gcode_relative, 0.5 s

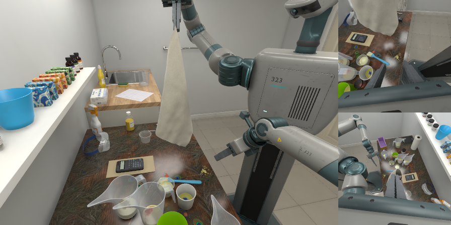R 143 -484 1479, 46 29 -84, 44 -90 -7, 2. L 260 -167 1009, -25 -52 -82, -91 42 0, 64. Camera 862 -38 1508, -73 -50 -46, -56 83 0

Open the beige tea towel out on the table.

T1 G91 G1 X7.8 Y4.2 Z-0.3 A0.5 B-0.4 C-4.9 S2.4
T2 G91 G1 X0.9 Y-15.8 Z37.1 A-2.4 B0.8 C0.0 S63.5
